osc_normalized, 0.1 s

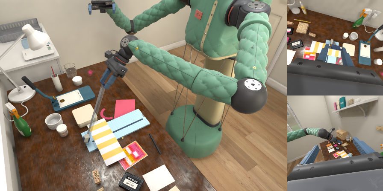R 688 -207 553, 39 92 -7, 92 -39 0, 110. L 833 107 353, 68 0 -74, 0 -100 0, 40. Camera 1050 820 944, -37 -63 -68, -86 51 0

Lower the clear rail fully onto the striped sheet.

[0.000, 0.000, 0.000, 0.000, 0.000, 0.000, -1.00, -0.119, -0.001, -0.064, 0.000, 0.000, 0.000, 0.36]
